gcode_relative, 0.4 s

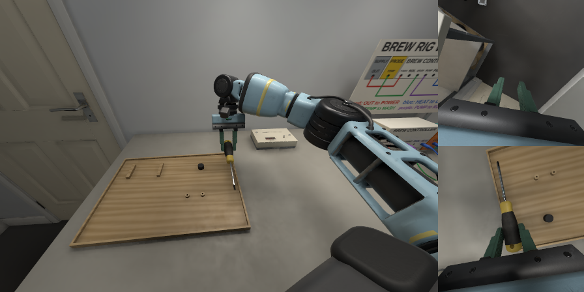R 588 -252 106, -30 10 -95, 35 94 -1, 32. L 518 537 106, -1 1 -100, 0 100 1, 30. Base. Head -25 36. Camera 210 -37 427, 73 -34 -59, -42 -91 0

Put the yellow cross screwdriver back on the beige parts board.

T1 G91 G1 X-9.4 Y30.0 Z-49.2 A2.6 B4.8 C0.9 S0.4
